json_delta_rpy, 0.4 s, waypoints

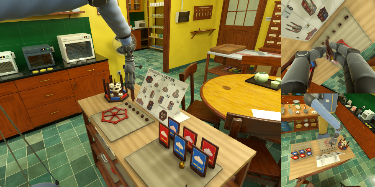R 875 -197 205, -3 -5 -100, -80 -60 6, 2, tips 0 -13 176, 15 12 178, -15 11 178. Base. Camera 307 -1088 679, 52 72 -45, 80 -60 -5

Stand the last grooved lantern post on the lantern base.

{"arm": {"position": {"x": 3.6, "y": 123.4, "z": 4.5}, "rotation": {"roll": -0.5, "pitch": 0.6, "yaw": 27.6}, "grip": 0.00, "thumb": {"thumb_x": 0.0, "thumb_y": 19.6, "thumb_z": -10.0}, "index": {"index_x": 0.0, "index_y": -14.4, "index_z": -6.3}, "middle": {"middle_x": 0.0, "middle_y": -16.0, "middle_z": -7.0}}, "base": {"forward": 0.1, "left": 0.6, "turn_left": 0.0}}
